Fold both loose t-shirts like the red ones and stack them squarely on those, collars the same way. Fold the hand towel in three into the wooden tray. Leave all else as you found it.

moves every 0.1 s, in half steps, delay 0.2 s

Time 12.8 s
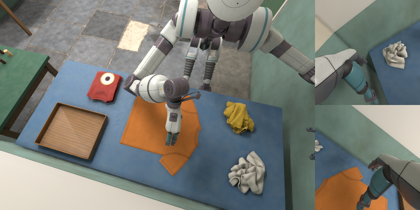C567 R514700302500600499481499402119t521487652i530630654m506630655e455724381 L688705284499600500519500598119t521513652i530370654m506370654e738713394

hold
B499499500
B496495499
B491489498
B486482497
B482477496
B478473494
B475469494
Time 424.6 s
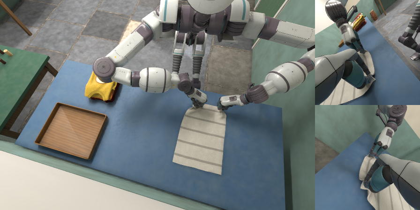C567 R560751358501599487595496469000t522549652i524570654m509556578e422678379 L602751350496599488599503490000t523452652i527431653m509444579e721668408

R491462472518500495500e492452506 L491464470516500495500
R489466468518500497500 L491468466516500495500
R487466464518500497500 L489470462518500495500
R487470460518500495500 L487472460518500495500
R485472455516500495500 L485474455518500495500
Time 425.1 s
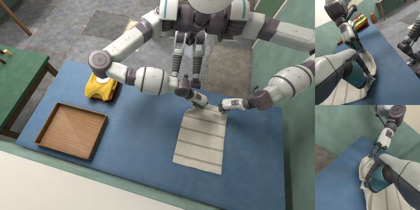C567 R558742352504600502595497469000t522549652i524570654m509556578e421668380 L600742343500600504599500490000t522452652i526431653m509444579e715664397

R485478455516500495500 L486476453516500495500
R484480453518500497500e504502496 L484480449516500495500
R484484451518500497500e502506496 L484484449516500495500e458484439
R484486447518500495500e508512492 L484488447516500495500e456486438
R484490447516502495500 L484490445516500495500e452490442
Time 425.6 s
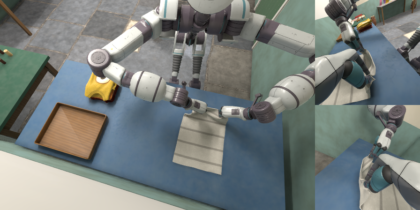C567 R554736341508598517595498468000t522549652i524570654m509556578e421667380 L596736332504598519599498489000t522452652i525431653m509444579e706661382

R482496447516502495500 L482496445516500495500e452496444
R482500449516500497500 L482500445516500495500e446498442
R484504447518500497500 L484506445516500495500e448502446
R486508449516500495500 L484508447516500495500e446506448
R484514449516500495500 L484512449516500495500e442506448
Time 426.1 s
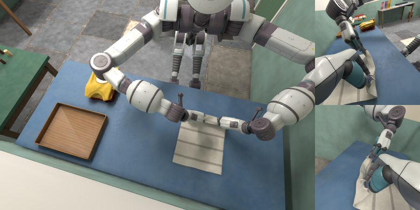C567 R550734328512594532595498468000t522549652i524570654m509556578e424673378 L592734319508594533599495489000t522452652i525431653m509444579e693659368

R484512451516500497500 L484512449516500497500
R485520455518500497500 L486522453516500495500
R485526457516500497500 L487528456516500495500
R487528458516500497500 L487526458516500495500
R487530464516500497500 L487530464516500495500e441522460
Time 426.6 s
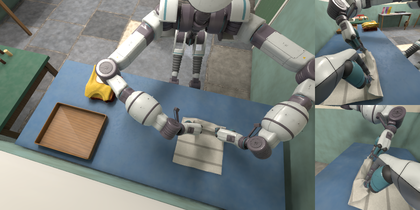C567 R546738317516587546595499468000t522549652i524570654m509556578e430680373 L588738307512587547599493488000t522452652i525431653m509444579e678663356

R489532468516500495500 L489532468516500495500e439518462
R489534472516500495500 L491536472516500495500e443528466
R493524478512500496500 L493524478512500496500e457524477
R498518492 L496518490
hold
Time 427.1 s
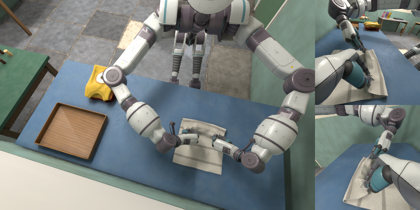C567 R544746310520579558595500468000t522550652i524570654m509556578e436689369 L585746300515579559599492487000t522452652i525431653m509444579e664670347

hold
R500500502
hold
hold
R500502498 L502502498
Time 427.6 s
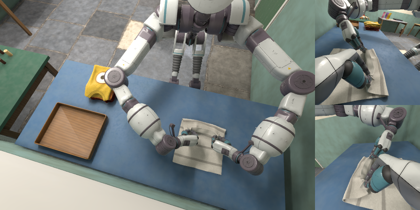C567 R544746309520579558595500468000t522550652i524570654m509556578e437689369 L585746299515579559599491487000t522452652i525431653m509444579e663670347

hold
hold
hold
R498504498508500498500 L498504498508500498500
R496508494516500497500 L498508496514500494500e472524487
R496514492520500495500 L496514492520500495500e464544485
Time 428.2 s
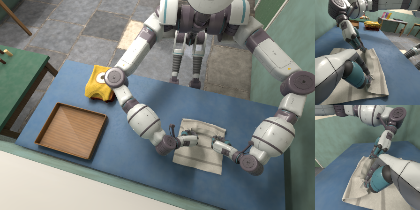C567 R544746309520579558595500468000t522550652i524570654m509556578e437690369 L585746299515579560599491487000t522452652i525431653m509444579e662671346

R496516490520500495500e524518489 L496514492520500495500
R496516492522500495500e526522489 L498516494522500493500
R498512492524500493500e532526487 L496512494524500493500
R496518492524500493500e534542491 L496518494526502493500
R496518490524500493500e536550493 L496518494526502493500
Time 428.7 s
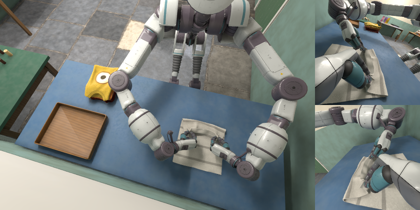C567 R543749308523566571595501468000t522550652i524570654m509556578e444696366 L585749298518566572598489485000t522452652i525431653m509444579e652680342

R496518492526500495500e536548495 L496516492524500493500
R496516492526500495500e540546493 L498516494524500493500
R498514492524500495500e540546495 L498514496522502493500
R498516494522500495500 L498516498522502493500
R496516496520500495500 L496516500520502493500e434516492
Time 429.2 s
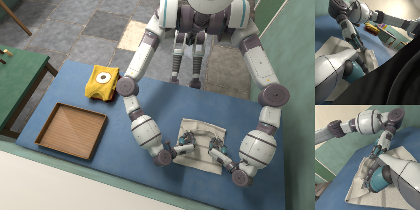C567 R542752306527548584595503468000t522550652i524570654m509556578e453708364 L585752297521548585598487483000t522452652i525431653m509444579e637690339

R498512496516500495500e534528497 L498512500514500494500e440492486
R498508498510498496500 L500500498506500496500e462480491
hold
hold
hold
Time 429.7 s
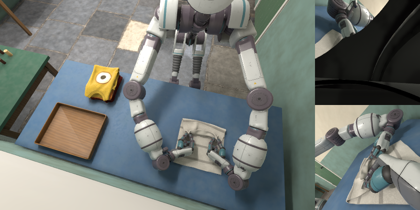C567 R541754305528535589595503469000t522550652i524570654m509556578e460713364 L584754297523536590597486481000t522452652i525431653m509444579e626690337

hold
hold
hold
R502498500 L500500502
hold
L500500500
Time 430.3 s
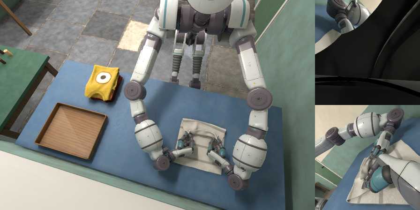C567 R542754305528535589595503469000t522550652i524570654m509556578e460713364 L584754297523536590597485481000t522452652i525431653m509444579e626690337

hold
hold
R496500500496500502500 L502500498496500502500
R492498498492500504500 L506498496492500502500
R488496498490500504500 L508496494490500504500e524490503
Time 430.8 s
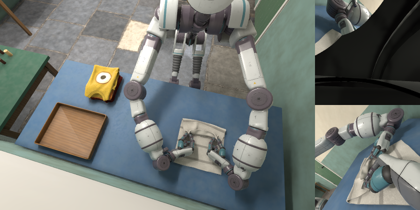C567 R542754305528536589595504469000t522550652i524570654m509556578e459713364 L584754297523537590597486481000t522452652i525431653m509444579e627690337

R490496500490500502500 L508498494488500504500e526494501
R490498498490500502500 L508500494488500504500e530494505
R492498498490500504500t502517493i503482493 L508498494490500504500t501483494i502517494e524492503
R490500498492500502500t501511496i502488496 L506498494494500502500t501487496i502513496e514500502
R490500498t501509497i502490497 L508498492t501489496i502511496e504506502
